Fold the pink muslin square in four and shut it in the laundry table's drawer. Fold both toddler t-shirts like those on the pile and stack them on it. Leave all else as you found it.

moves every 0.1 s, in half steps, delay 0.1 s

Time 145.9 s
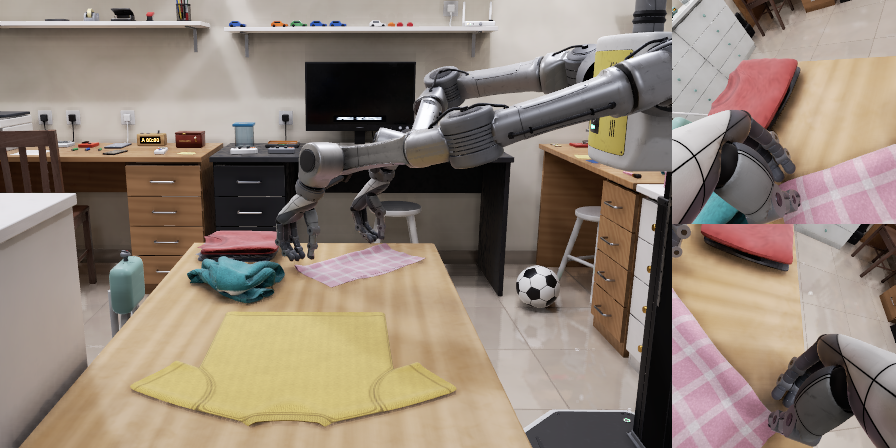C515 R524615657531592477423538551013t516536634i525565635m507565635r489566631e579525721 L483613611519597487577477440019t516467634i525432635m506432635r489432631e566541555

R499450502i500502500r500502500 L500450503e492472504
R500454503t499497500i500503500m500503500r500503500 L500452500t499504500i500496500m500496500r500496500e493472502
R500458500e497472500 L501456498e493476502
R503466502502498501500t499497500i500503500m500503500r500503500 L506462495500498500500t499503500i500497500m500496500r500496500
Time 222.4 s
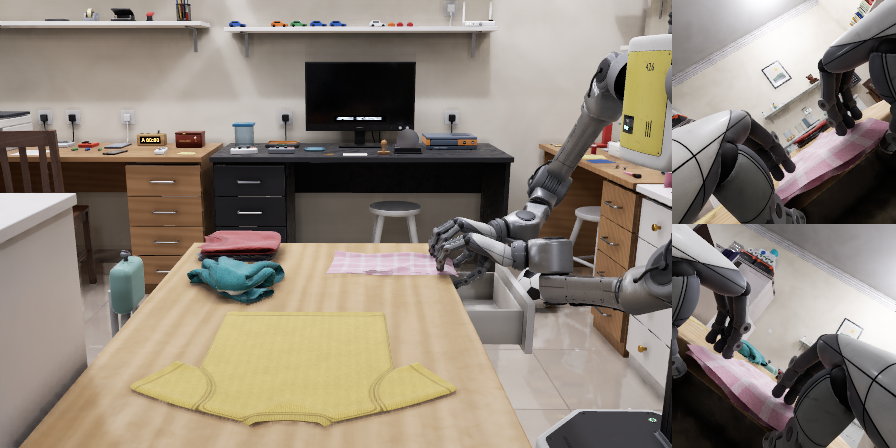C515 R563621632428567481434426485034t513516634i525566635m506567635r489568631e656595721 L565623604429568520566573483038t512486634i525432636m507432636r489433631e649596510

Rt501508500m500499500r500493500 Lt501492499i500502499m500501499
Rt501514499i499495499m500498499r500494500 Lt501486499i499504499m500501499
Rt502520497i499492497m500496498r500495500 Lt501494500i500503500m500503500r500502500
R502498501t501516497i499491497m500495498r500495500 Lt501496501r500505500e492496497
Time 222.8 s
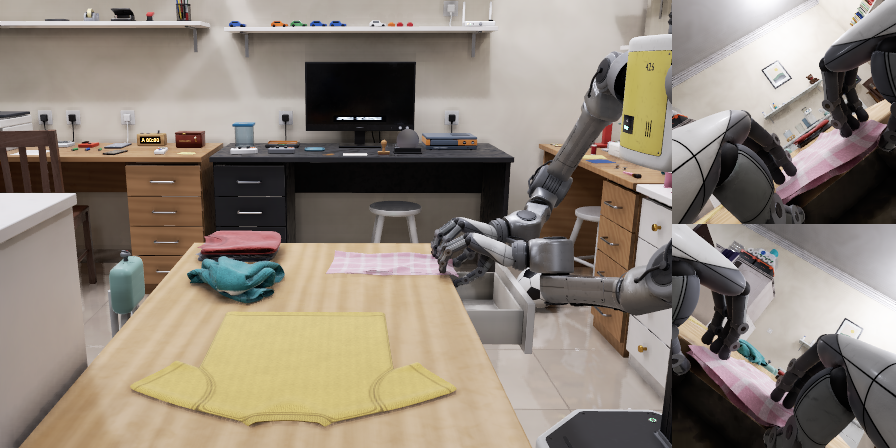C515 R563621632428567481434426485023t514522634i525561635m506563635r489561632e657595721 L566623603429568520566573483027t514480634i525437635m507436635r489437631e649596510

R504498501t500511497i499493498m500495499r500496500 L503498500t501496500i500504500m500504500
Rt499504499m500496500r500496500 Lt501493500i500505500m500505500r500505500
Rt499498501i500498500m500498501r500497500 Lt501492500i500505500m500505500r500505500
Rt499498501i500496500m500498501r500496500 Lt501494500i500505500m500505500r500505500
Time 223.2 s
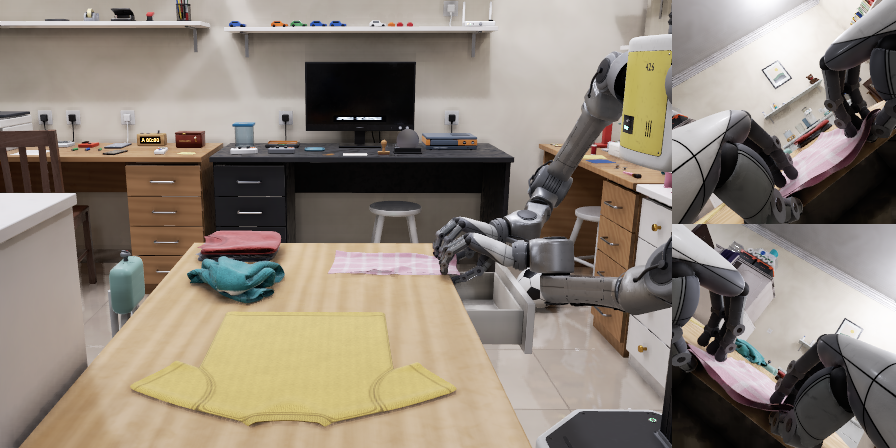C515 R564620632428567481434426485004t517537631i524556634m506558634r489556632e657595722 L566623603429568520566573483016t515473634i525441635m507441635r489442631e648595510

Rt499501500i500495499m500498500 Lt501494500i500506499m500506499r500505500
Rt500504500i499494499m500496500 Lt501494500i500506499m500507499
Rt500506499i499493498m500496499 Lt500496500i499503499m500503499
Rt500506499i498492498m500496499 Lt501490498i498506498m499505498
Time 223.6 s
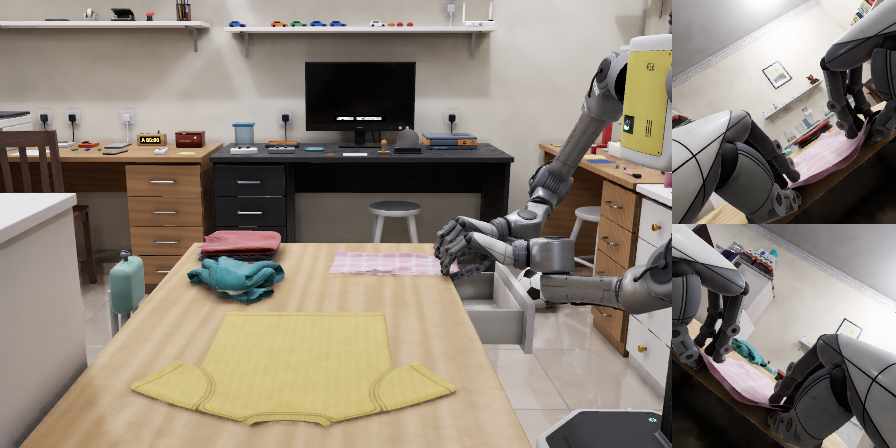C515 R564620632428567481435426485003t516536632i525555635m507556635r489552632e657595722 L566623603429568520566574483007t516467635i526445636m507444637r489448632e648595510

R500504500t500502500i499494499 Lt501490497i498507497m499506497
Lt501490498
Rt500503500i499494498m499496500 Lt501492498
Rt500504499 Lt501492498i498506498
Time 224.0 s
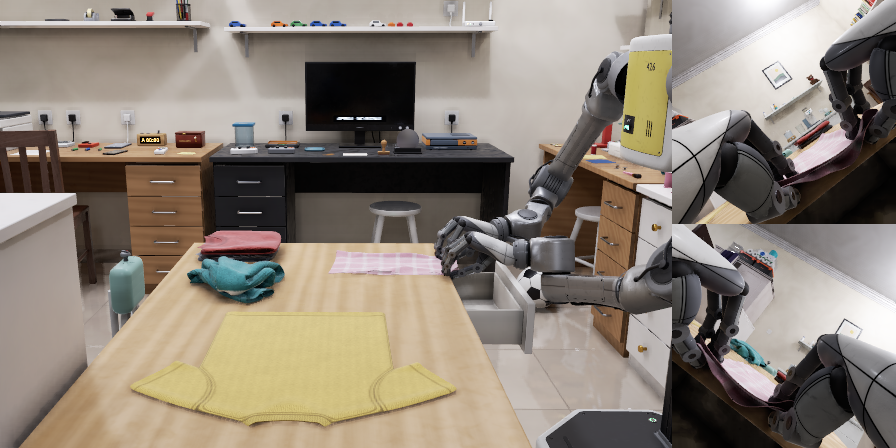C515 R564620632428567481435426486001t516536633i525553635m507555635r489552632e657595722 L566622604429568520566574483002t516464634i525447635m507445636r489449631e648595510

Rt500505499i499494498m500496499 Lt501493498
Rt500505499 Lt501493498
Rt500506499
Rt500506499m499495499 L498506499t501492498
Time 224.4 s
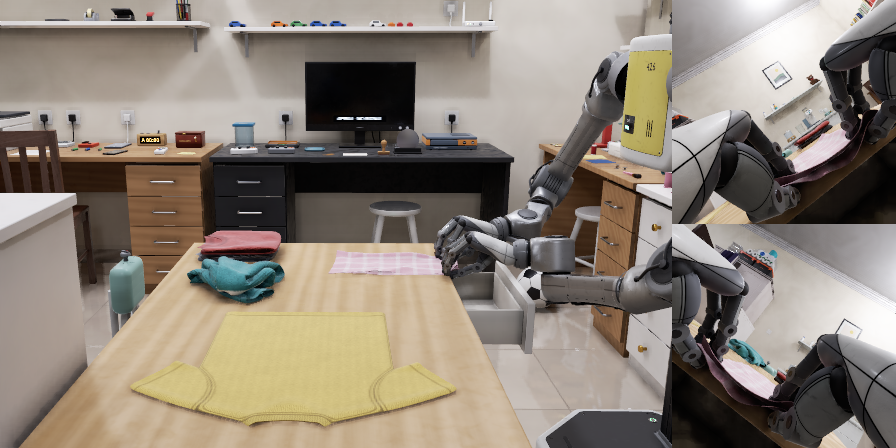C515 R564619632428567481435426485001t516536634i526552635m506554636r489552632e657595722 L566622604429568520566574483002t516464634i525447635m507445636r489449631e648595510

Rt500506499 Lt501492498
R500506500 L498504499t501492498
R500502500t500507498m500495498e493496502 L498500499t501492498
R499498502t501507498 L498496499t501492498
R500494500t501507498 L498492499t501492498
R500492500t501507498 L501490498t501492498
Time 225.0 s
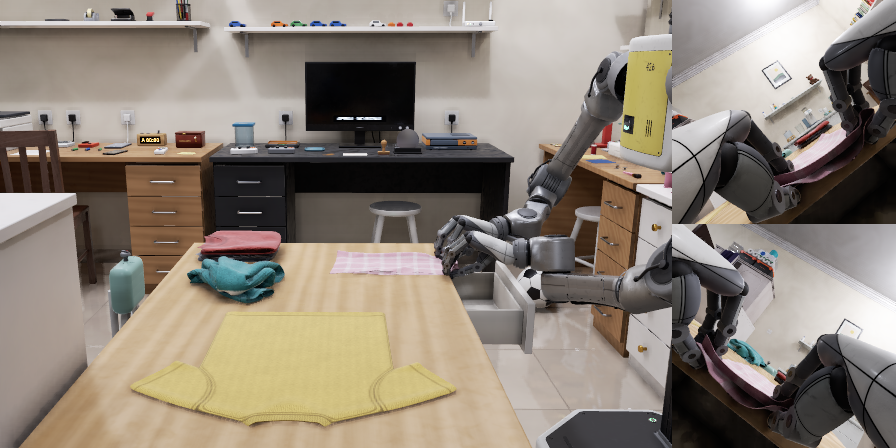C515 R564619632428567481435426485000t516535634i525551635m507553636r489552632e656595722 L566622604429568520566573483001t516464634i525448635m507447635r489449631e648595509

R500492500t501507498 L501488498t501492498m500503499
R502492501t501507498 L500490500t501492498
R502490501t501507499i499497499 L500492500t501492498
R501492498 L500494500t501492498
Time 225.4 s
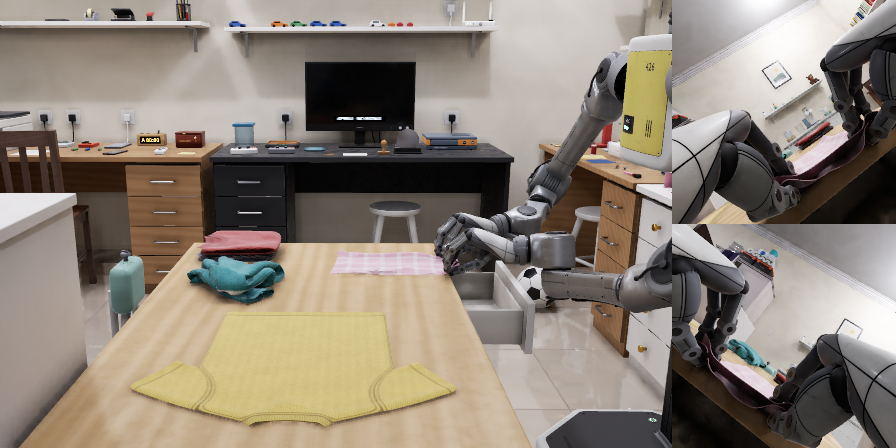C515 R564618632428567481434426485000t516535634i525551635m507552636r489552632e656595723 L566620603430568520566573483000t516464634i524449635m507449635r489449631e648595509

R501494498 L498494499t501492498
R502496501t501507498 Lt501492498
Rt501508498 L500496500t501492498
Rt501508498 Lt501492498
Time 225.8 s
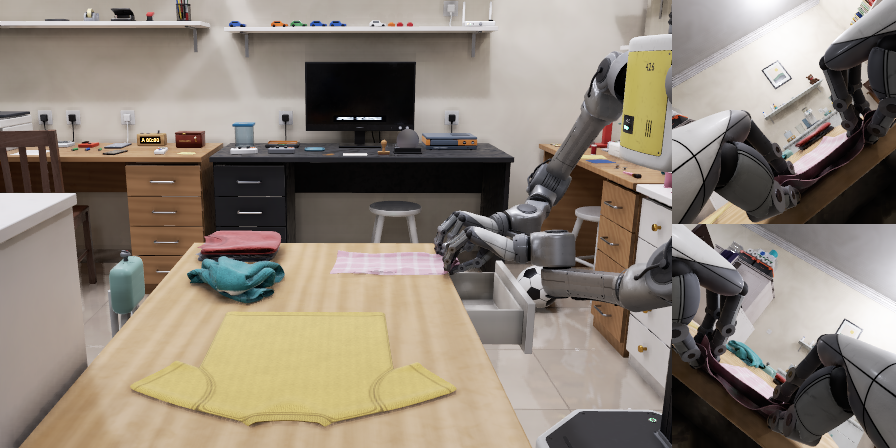C515 R564617632428567481434426485000t516535635i525551635m507552636r489552632e656594723 L566620603430568520566573483000t516464634i524449635m507449635r489449631e648595509

Rt501508498
Rt501508498 Lt501492498
Ri498496498 Lt501492498
Rt501509497 Lt501492498
R500500500t501508498 Lt501492498
Rt501508498 Lt501492498
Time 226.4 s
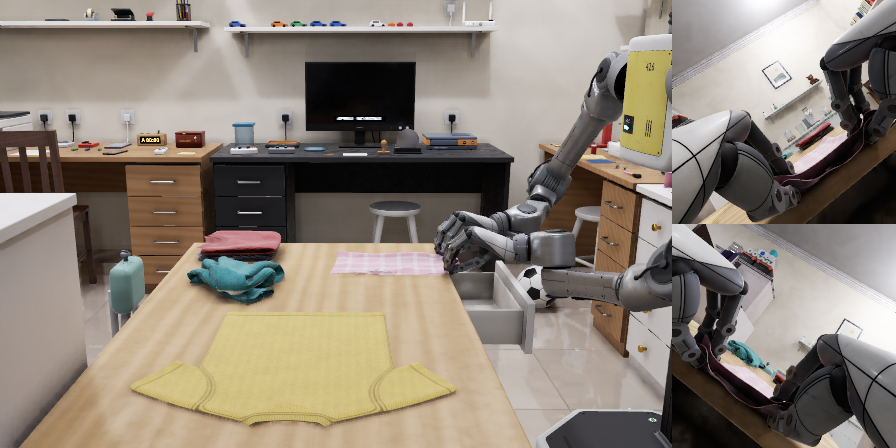C515 R564617632428567481434426485000t516536634i525551635m507552636r489552632e656594723 L566619603430568519566573483000t516464634i524449635m507449635r489449631e648595509

Rt501507498 Lt501492498
Rt501508498 Lt501492498
Rt501508498 Lt501492498
R500498500t501508498 Lt501492498
R500490500t501508498e496490499 L500490500t501492498e496490499
R500476500t501508498e497476500 L500474500t501492498e496474499
R500460500t501508498e497462500 L500460500t501492498i499504498e498460499
R503450500t501509497i499495498m500496498e499456502 L503450500t501492498m500502499e498456499
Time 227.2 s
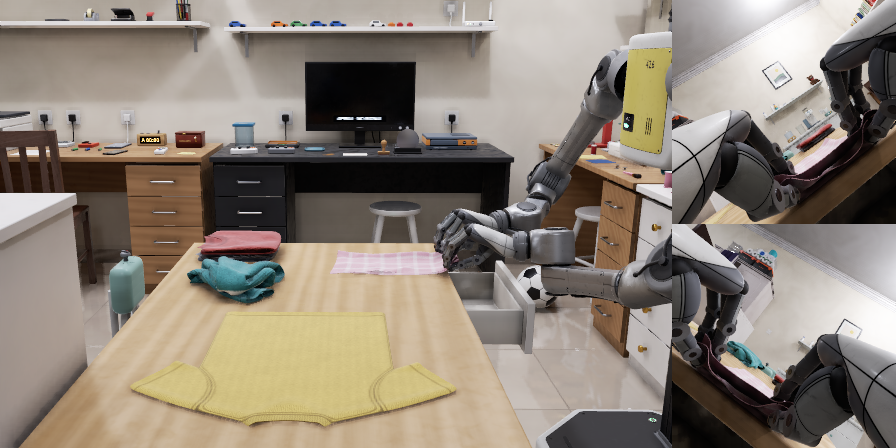C515 R563615632428567481434426485000t516536634i525551635m507552636r489552632e656592723 L566617604429568520566573483000t516463634i524449635m507449635r489449631e648593509

R503446500t501507498i499496499m500497499e499456502 L503446500t501493498e498456499
R503450500e499458502 L503450500t501493498e498458499
R503456500e498458499 L501456498t501494498i499504499e500458500
R502458501t501507498e498458499 L501458498e500458500
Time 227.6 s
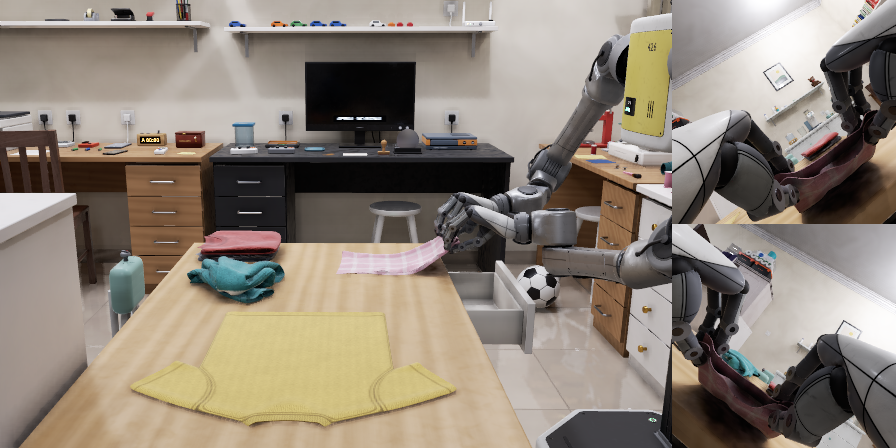C515 R563604632429567481434426485000t516536634i525551635m507552636r489552632e656583723 L566606604429568520566573483000t516463634i525448635m507449635r489449631e648583509

R502456501t501507498e498458499 L503456500e500458500
R503456500t501507498e498458499 L503456500e497458500
R503462500t501507498e498460499 L503462500e499458502
R501474498t501507498e498462496 L500474500e499462502
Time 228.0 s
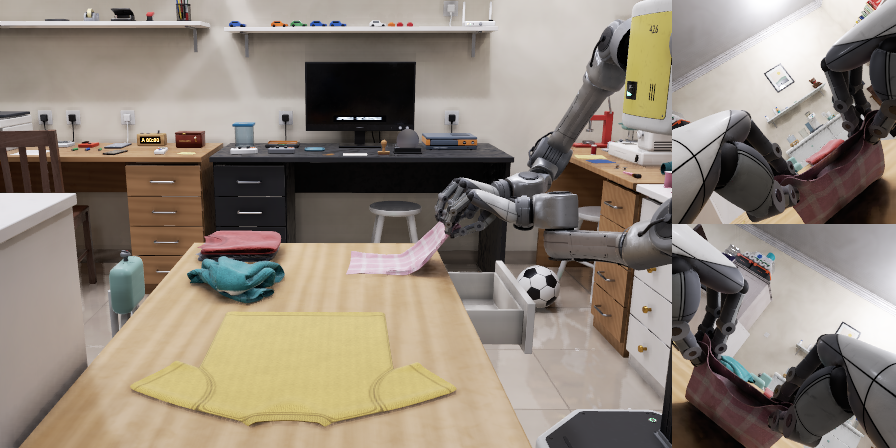C515 R563595632428567481434426485000t516536634i525551635m507552636r489552632e656574723 L566597603429568520566573483000t516463634i525449635m507449635r489449631e648574509

Rt501507498
Rt501507498
R502498501t501507498
Rt501507498
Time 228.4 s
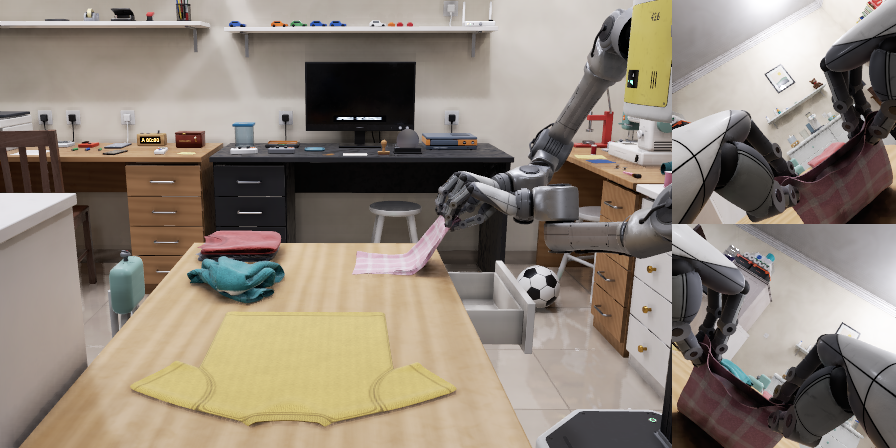C515 R563592632428567481434426485000t516536634i525551635m507552636r489552632e656569723 L566595603429568520566573483000t516463634i525449635m507449635r489449631e648570509

Rt501507498
Rt501507498 Lt501493498
R503494500501500498500t501507498 L503494500t501493498
R501482498501500493500t501507498 L502482497501502493500t501493498
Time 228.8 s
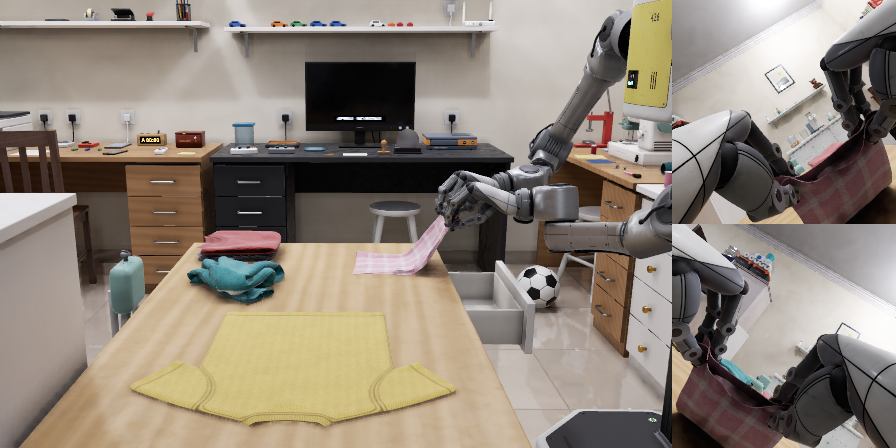C515 R563592632429567481434426485000t516536634i525551635m507552636r489552632e656569723 L566594603429568520566573483000t516463634i525449635m507449635r489449631e648570509

R501468498501498486500t501507498 L502468497498502486500t501493498
R502456497502498481500t501507498 L501458496498502480500t501493498
R502452497502498478500t501507498 L501452496499504479500t501493498e471478485
R502450497500496477500t501507498e459474514 L501450496498504476500t501493498e462472483
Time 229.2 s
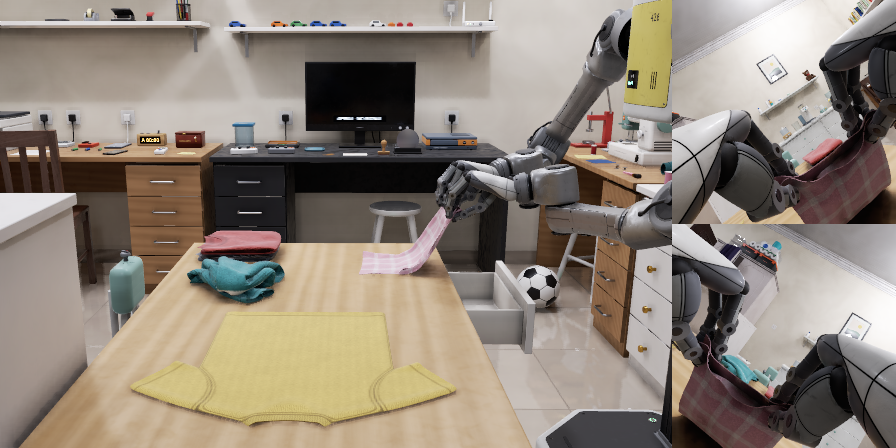C515 R564586632437575481427434484000t516536634i525551635m507552636r489552632e654568724 L566588603438576520573565481000t516463634i525449635m507449635r489449631e646568507

R501450498501496476500t501507498e452468513 L501448496498504476500t501493498e459470488
R503450500503498477500t501508498i499496498m499497498e448470508 L502448497497502478500t501491498i499505498e456470491
R504452498503498477500t501510498i499495498e451470505 L504452498497502478500t501491498m499503499
R504456498502498478500t501511497i498494498m499496498e452470503 L504454501497502478500t501493498i499504498m499502499
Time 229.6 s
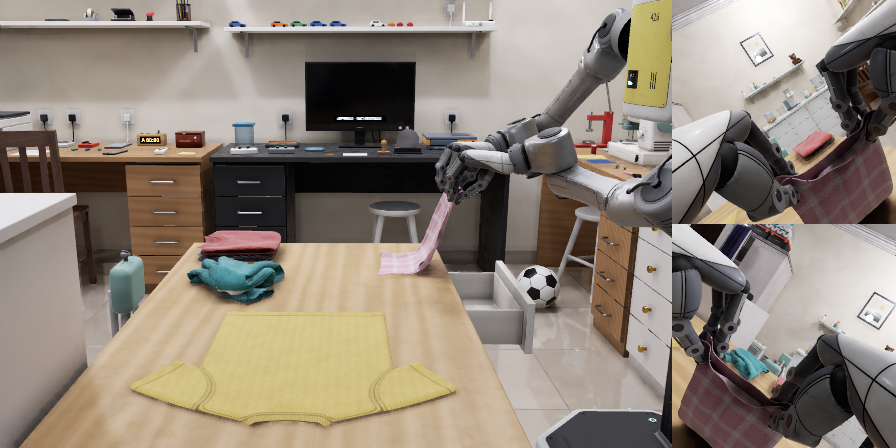C515 R564577631451585480417448482000t516536634i525551635m507552636r489552632e645562726 L567578602452585521583552479000t516463634i525449635m507449635r489449631e638562504

R506456499503498480500t501512496i498493497e452470503 L504454501498502480500t501491498i498505498m499503499
R504456501503500480500t501510497i498494498e450468502 L504456501498502480500t501490497i498506498
R504454501502500478500t501512497i499494498 L503456500496502479500t501491498i498505498
R503456500502500478500t501514496i498494498 L506456499497502478500t501490497i498506497
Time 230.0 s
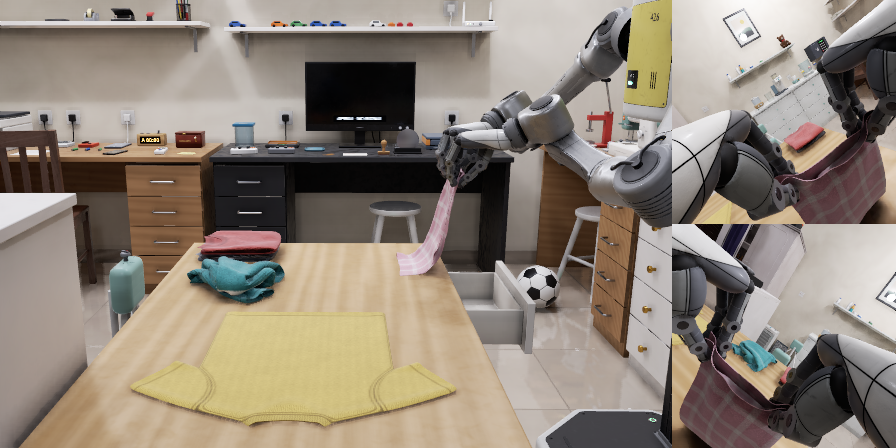C515 R565568631465592480410462480000t516536634i525550634m506551636r489552632e635556727 L568569602466592521589538477000t516462634i525449635m506449635r489449631e629556504

R506458499502498478500t501515495i498493497m500495497 L506456499499500479500t501488496i498506497m500503498
R506458499502498481500t501515495 L506458499498500480500t501486496m500504498
R506460499502500481500t501514495 L504460501496500482500t502484495i498507497
R506464499501500483500t501514495 L504464501498502483500t502484495
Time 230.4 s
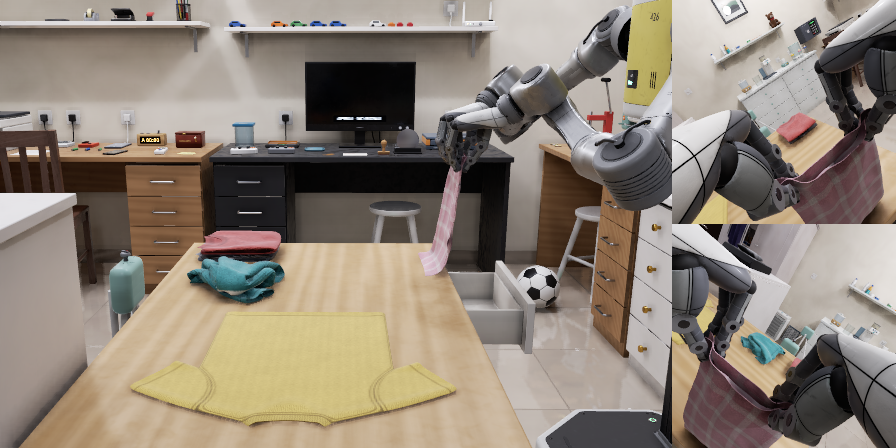C515 R566561631480596481405476479000t516537634i525551635m506552636r489552632e626549726 L569561602481596519594524476000t516463635i525450634m506450635r489449631e620549505

R506468499501498486500t501514496 L504470501498502486500t502484495
R504474501501498488500t501511497i498494498m500496498e472470501 L506476499499500489500t502484495
R504480501502500491500t501508498i498496498m500497498 L504482498499500492500t501487496i498505498m500503498
R503488500t501510497i498495498 L503488500t501492498i499503499m500502499
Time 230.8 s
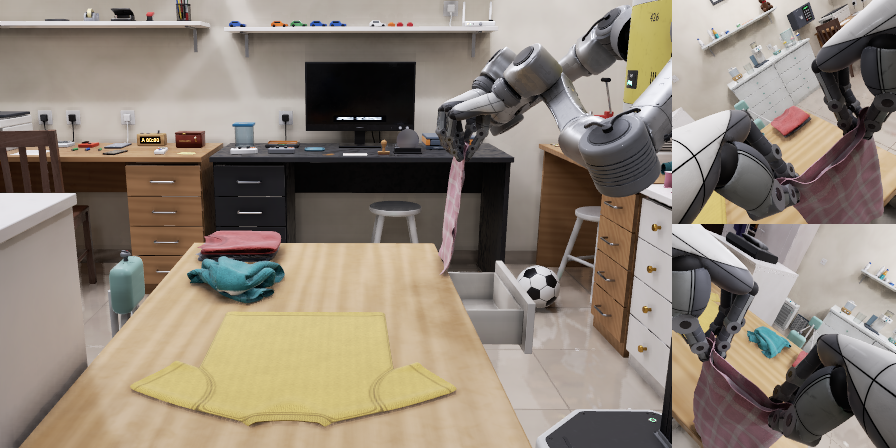C515 R567555631489598481404485478000t516536634i525550634m507552636r489552632e620543726 L570555602491598519596514475000t516463634i525450634m506449635r489449631e614544507

Rt501509498 Lt501491498
Rt501509498 Lt501491498
Rt501507498i499497499m499497499 Lt501493498
Rt501507498 Lt501493498
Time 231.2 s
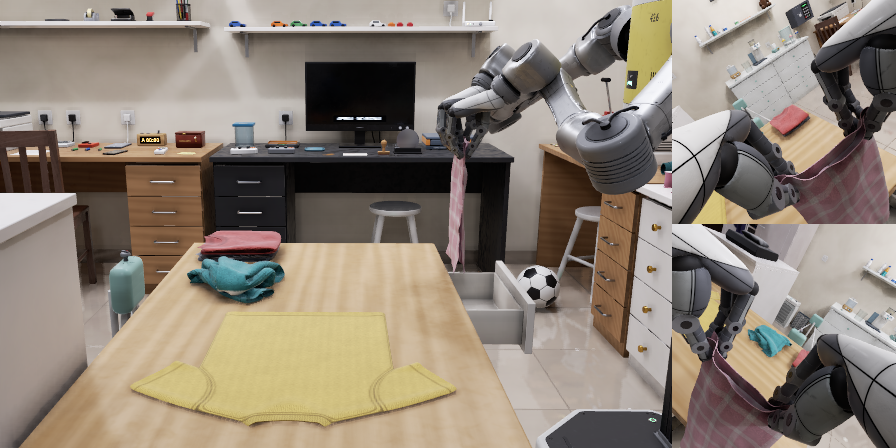C515 R567554631491598482403487478000t516536634i525550634m507552636r489552632e618542725 L570554602492598518596513475000t516462635i525449635m507449636r489449631e613543507

Rt501507498
Rt501507498 Lt501492498
Rt501507498 Lt501492498
Rt501507498 Lt501492498
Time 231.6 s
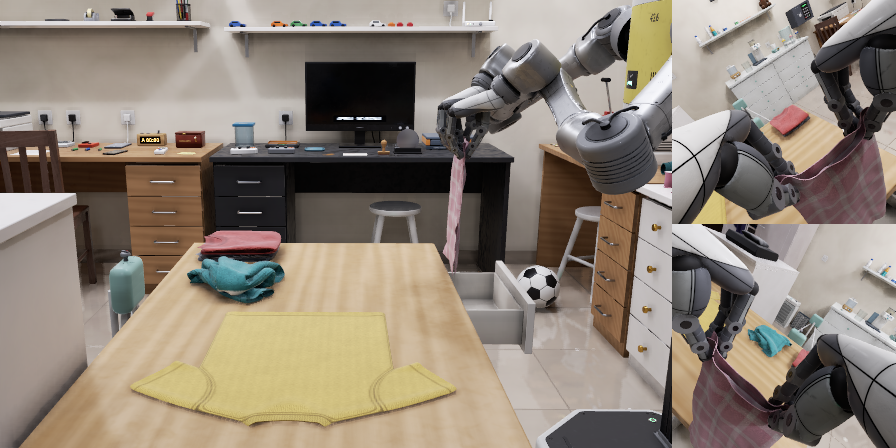C515 R567554631491598482403487478000t516536634i525550634m506551636r489552632e618542725 L570554602492598518596513475000t516462635i525449635m507449636r489449631e613543507

Rt501507498 Lt501492498
Rt501507498 Lt501492498
Rt501507498 Lt501492498
Rt501507498 Lt501492498
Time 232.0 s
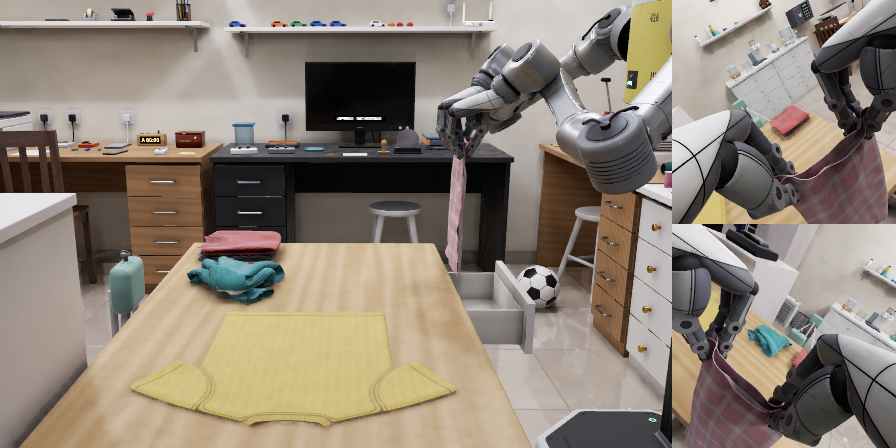C515 R567554631491598482403487478000t516536634i525550634m506551636r489552632e618542725 L570554602492598518596513475000t516462635i525449635m507449636r489449631e613543507

Rt501507498 Lt501492498
Rt501507498 Lt501492498
Rt501507498 Lt501492498
Rt501507498 Lt501492498
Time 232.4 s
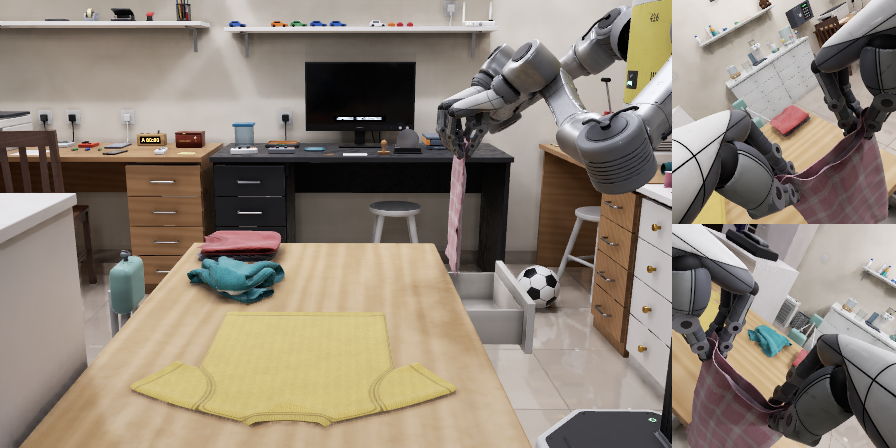C515 R567554631491598482403487478000t516536634i525550634m506551636r489552632e618542725 L570554602492598518596513475000t516462635i525449635m507449636r489449631e613543507

Rt501507498 Lt501492498
Rt501507498 Lt501492498
R502502501t501507498 L503502500t501492498
R502514501501500498500t501507498 L503514500500500497500t501492498e502498497
R503528502500500497500t501507498 L503528500498500496500t501492498
R503538500501500496500t501507498 L501540498498500496500t501492497
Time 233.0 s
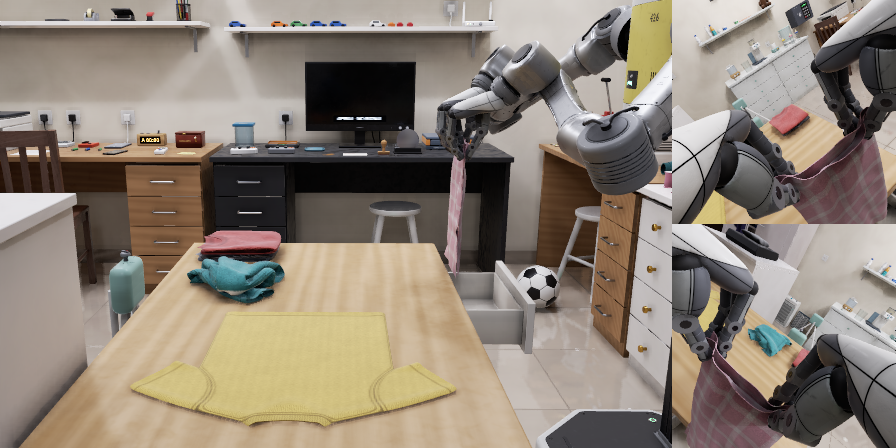C515 R567556631491598482403487478000t516536634i525550634m506551636r489552632e618543725 L570556602492598518596512475000t516462635i525449635m507449636r489449631e613543506

R501546498501500496500t501507498 L503548500498500496500t501492498
R501552498502500494500t501509497i499496498m500497498 L506552499499500494500t501491497i498505498
R503554500502500494500t501510497i498495498 L506558499499500494500t501489497i498506498
R503558502502500494500t501512497i498494498m500496498 L504560501499500494500t501488496m500503498
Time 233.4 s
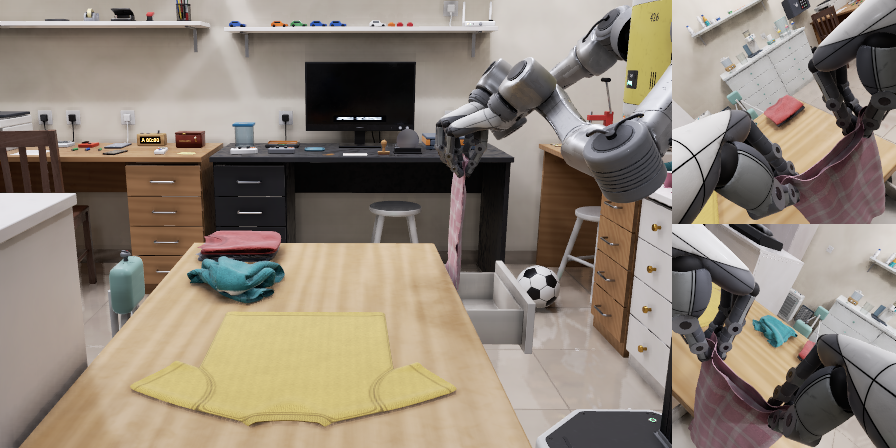C515 R567566631495598483403491478000t516536634i525551635m506551636r489552632e622547725 L571566602496598517596508475000t516462635i525449635m507449636r489449631e617547506

R503558502499500494500t501513496i498493497e519514505 L503560500498500493500t501486496i498507497m500504498e516516499
R504556501499500494500t501514496i498493497 L503556500498500493500t501485495e513512500
R506552502501500496500t501515495 L503550500t501485495i497509497e514514501
R510546500501500496500t501515495 L507546498498500496500t501485495m499505497
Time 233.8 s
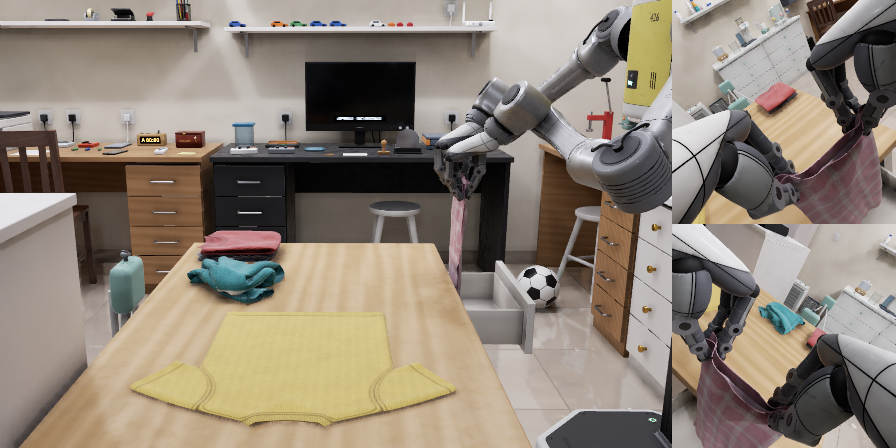C515 R567578631500599483402496478000t516536634i525549634m507551636r489552632e626550725 L571579603501599516597503474000t517461634i525448635m507449636r489449631e621551506

R513542500501500496500t501515495 L512542497498500496500t501485495
R514538501501500496500t501515495 L515538497498500496500t501485495
R519538502501500496500t501515495 L518536496498500496500t501485495
R524536501501500496500t501515495 L524534498499500494500t501485495
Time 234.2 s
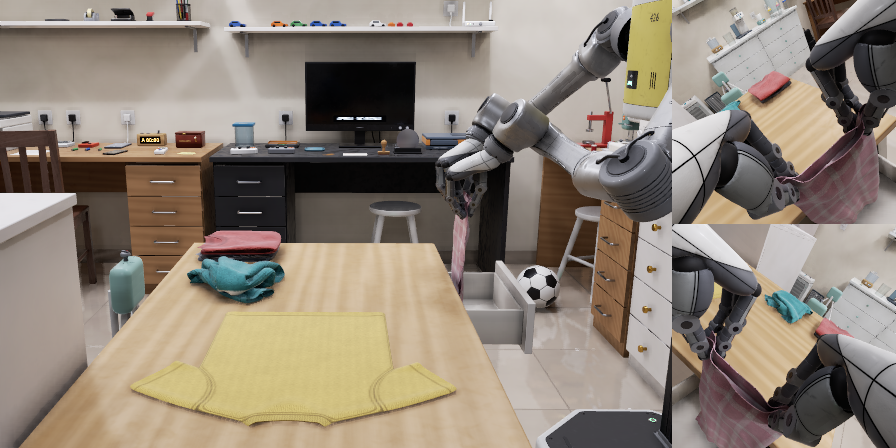C515 R570588631503599484402500478000t516536634i525550634m507551636r489552632e630554725 L573588602504599515597500474000t517462634i525449635m507449635r489449631e624554507

R526534502502500494500t501515495 L528532499499500494500t501485495
R529534502502500494500t501515495 L528530499499500494500t501485495
R530532501502500494500t501515495 L530532498498500496500t501485495
R533530500502500494500t501515495 L530532498498500496500t501485495
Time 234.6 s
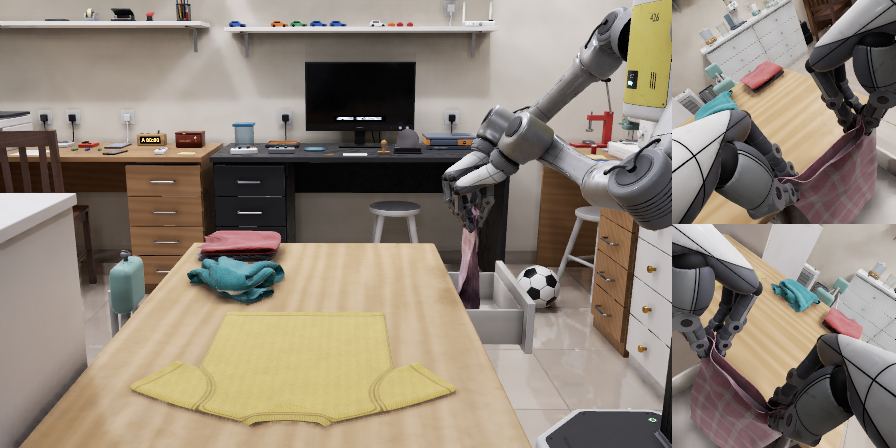C515 R575596631507599485403504478000t516536634i525550634m507551636r489552632e634557725 L578595602508599514597496474000t517462634i525448635m507449635r489449631e629558507

R533528500502500494500t501515495 L532532497498500493500t501485495e512506497
R530526501t501515495 L530530498498500493500t501485495
R528526499501500496500t501515495 L527528498499500494500t501485495
R527526498502500494500t501515495 L527526498498500496500t501485495
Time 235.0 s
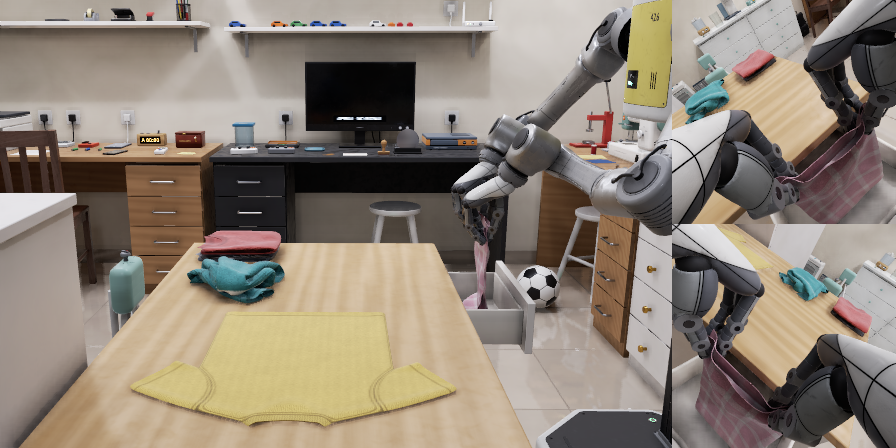C515 R581603631511598486403508478000t516536634i525550634m507551636r489552632e638560724 L585602602512598513596491475000t517462634i525449635m507449635r489449631e632560507

R527526498502500494500t501515495e508504499 L527526498498500496500t501485495
R528528499501500496500t501515495e512504501 L527526498498500496500t501485495
R529528502501500496500t501515495 L527528498499500494500t501485495
R529528502501500496500t501515495 L526528500499500494500t501485495
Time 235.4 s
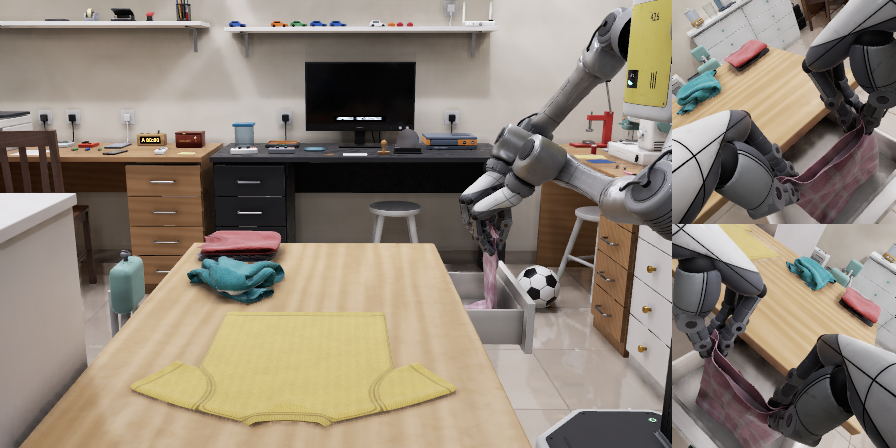C515 R587609630515598487403512478000t516536634i525550634m507551636r489552632e642562724 L590608602515598512596488475000t517462634i525449635m507449635r489449631e636563507

R527528501501500496500t501515495 L526526500498500496500t501485495
R524528501501500496500t501515495 L526526500498502496500t501485495
R523526500501500496500t501515495 L526524500498502496500t501485495
R522522502t501515495 L523522500500500497500t501485495
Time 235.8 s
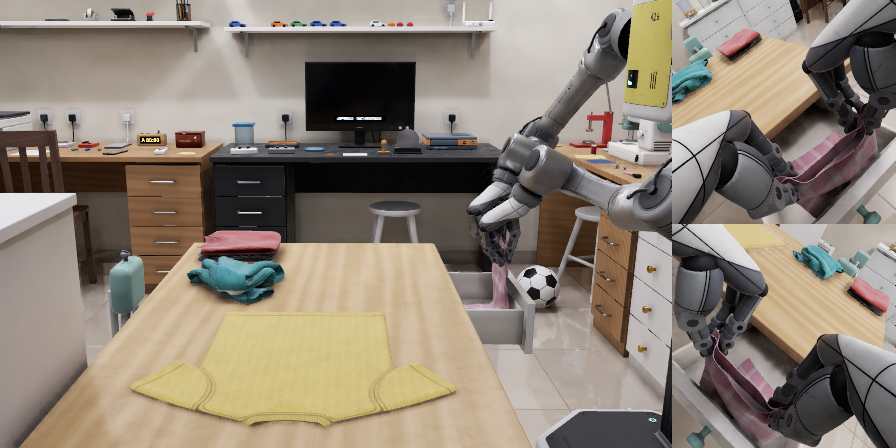C515 R593615631518598488404515478000t516536634i525550634m507551636r489552632e646564724 L596614602519598511595484475000t517462634i525449635m507449635r489449631e640565507

R519518502501500498500t501515495 L520520498500500497500t501485495
R516516499501500498500t501515495 L517516498500500497500t501485495
R513512500t501515495 L512510497t501485495
R507506501501500498500t501515495 L507504498t501485495
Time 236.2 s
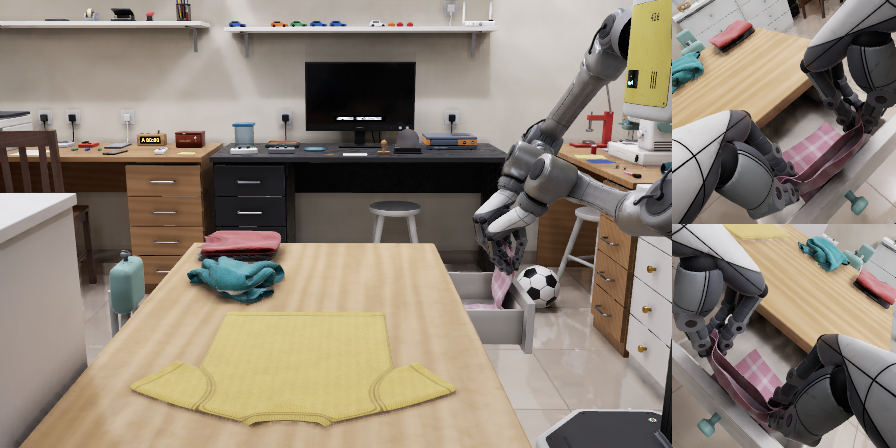C515 R596620630520597488404517479000t516536634i525550634m507551636r489552632e649566723 L600619602521597510595482475000t517462634i525449635m507449635r489449631e643567508

Rt501515495 Lt501485495
Rt501515495 Lt501485495
R502498501t501515495 Lt501485495
R500496500t501515495 L498496499t501485495
R493488502499500502500t501515495 L493488499500500503500t501485495
